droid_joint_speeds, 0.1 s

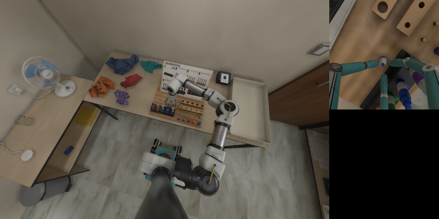R joints 99 13 -99 83 -86 82 63, 530 80 70, 1 0 -100, -99 -10 -1, 28, tips 0 -21 200, 18 10 200, -17 10 200. Torso joints 279. Base. Camera 116 12 998, 34 11 -93, 29 -96 0

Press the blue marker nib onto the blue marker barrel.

[-0.07, -0.01, -0.04, -0.03, -0.06, -0.06, -0.01, 0.84, 0.000, 0.000, 0.000, 0.000, 0.000, 0.000, 0.000, 0.000, 0.000, 0.000, 0.000, 0.000, 0.00]
